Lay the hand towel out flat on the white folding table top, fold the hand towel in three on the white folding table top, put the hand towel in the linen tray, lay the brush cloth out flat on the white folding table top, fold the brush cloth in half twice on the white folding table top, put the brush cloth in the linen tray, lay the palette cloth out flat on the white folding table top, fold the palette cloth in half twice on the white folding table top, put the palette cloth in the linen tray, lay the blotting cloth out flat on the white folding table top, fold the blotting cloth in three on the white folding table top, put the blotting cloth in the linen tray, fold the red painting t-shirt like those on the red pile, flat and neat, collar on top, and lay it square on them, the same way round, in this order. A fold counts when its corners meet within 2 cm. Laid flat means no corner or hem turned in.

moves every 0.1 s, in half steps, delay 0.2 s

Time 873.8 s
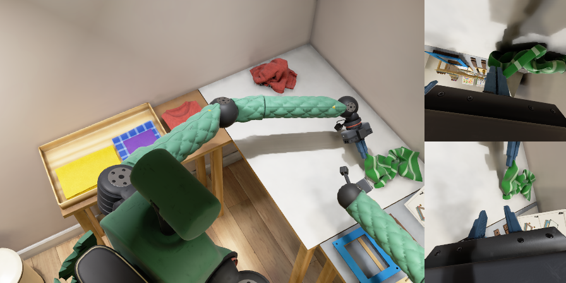C555 R620868450535574557577443527038e643794305 L641884494536565433588500547002e496832513

R444464515525488520500e497508482 L480434518514500506500
R450466513526488517500 L480438516513500509500
R453466512526490517500 L480436518515500508500
R462474507519492513503 L479438515513502509500
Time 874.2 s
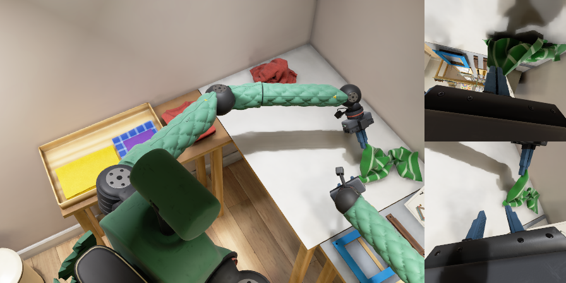C555 R609860453520566573582449524042e642797299 L637870497532574441588499547002e493820518

R473476506511494509500 L478434517512502507500
R481484506506496505500 L472436517512500507500
R489492503502498501495 L470438517512500505500
L468436518512500505500
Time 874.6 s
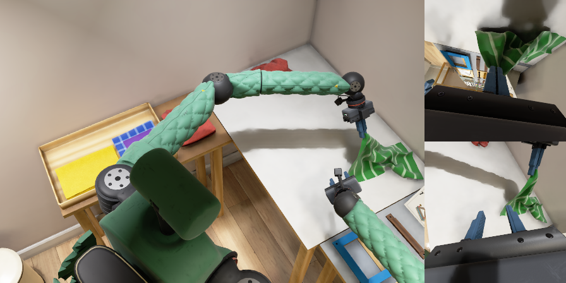C555 R602855455511558581586453522045e641799295 L634857501528581448588500547002e491808521

R496496499 L469440516511500507500
R498496499500500500506 L470438517511500507500
L470440519510500505500
L470438519512500505500
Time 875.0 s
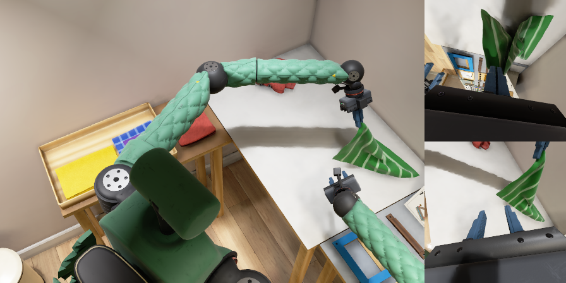C555 R601855455510558581585453522040e641799295 L628845505524586455588500547002e487798525

L468438520512500507500e503454497
L466436521511502507500
L468436520510500505500
L468438518510500505500
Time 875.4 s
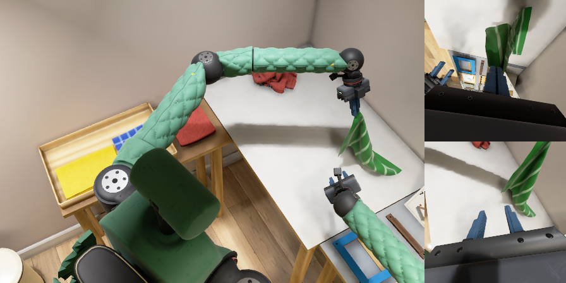C555 R602855455510558581586453522040e641799295 L622833509520591463588499547002e483787527

L467436516510500505500
L465436517510500505500
L466438519510500505500
L464440519507500504500
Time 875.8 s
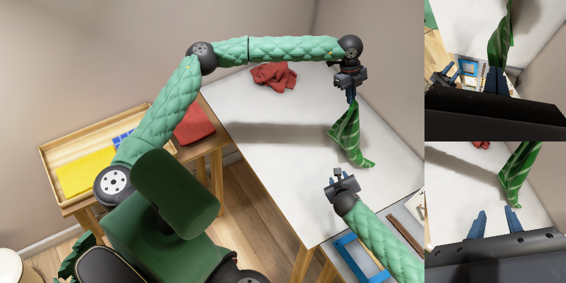C555 R602855455510558581586453522040e641799295 L616820513517594469588499547002e479777528

L462438520507500504500e496464495
L461440522507500504500
L462438520507500504500
L464440519507500504500
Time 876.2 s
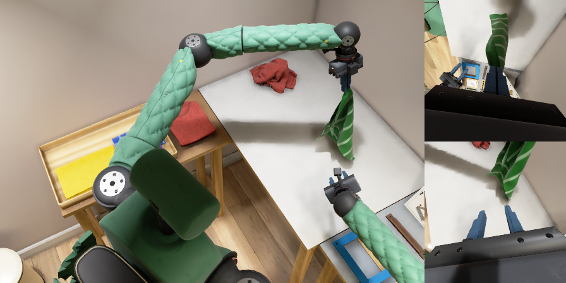C555 R602855455510558581586453522040e641799295 L609808517514596475588499547002e474769529

L465442517507502504500
L466440519507502504500
L462438520507500504500
L463440522507500504500
